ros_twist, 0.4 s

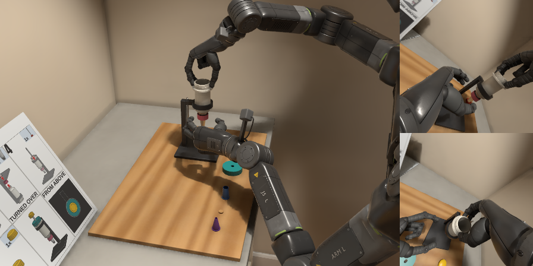R 586 -199 239, 2 1 -100, 100 -1 2, 37, tips 15 20 124, 24 73 125, 6 71 125, -10 43 56, -22 42 51. L 558 -146 143, 46 -88 -9, -89 -46 0, 58, tips 15 -11 124, 24 -83 125, 6 -83 125, -10 -40 66, -21 -39 60. Base. Camera 154 815 700, 35 -80 -49, -92 -40 -1

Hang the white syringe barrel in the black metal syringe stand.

right_twist: {linear: {x: 0.002, y: -0.001, z: -0.033}, angular: {x: 0.00, y: 0.00, z: 0.00}}
right_gripper: {position: 0.022}
right_thumb: {thumb_x: 0.000, thumb_y: 0.000, thumb_z: 0.000}
right_index: {index_x: 0.000, index_y: 0.000, index_z: 0.000}
right_middle: {middle_x: 0.000, middle_y: 0.000, middle_z: 0.000}
right_ring: {ring_x: 0.000, ring_y: 0.000, ring_z: 0.000}
right_little: {little_x: 0.000, little_y: 0.000, little_z: 0.000}
left_twist: {linear: {x: 0.000, y: 0.000, z: 0.000}, angular: {x: 0.00, y: 0.00, z: 0.00}}
left_gripper: {position: 0.058}
left_thumb: {thumb_x: 0.000, thumb_y: 0.000, thumb_z: 0.000}
left_index: {index_x: 0.000, index_y: 0.000, index_z: 0.000}
left_middle: {middle_x: 0.000, middle_y: 0.000, middle_z: 0.000}
left_ring: {ring_x: 0.000, ring_y: 0.000, ring_z: 0.000}
left_little: {little_x: 0.000, little_y: 0.000, little_z: 0.000}
cmd_vel: {linear: {x: 0.000, y: 0.000}, angular: {z: 0.000}}
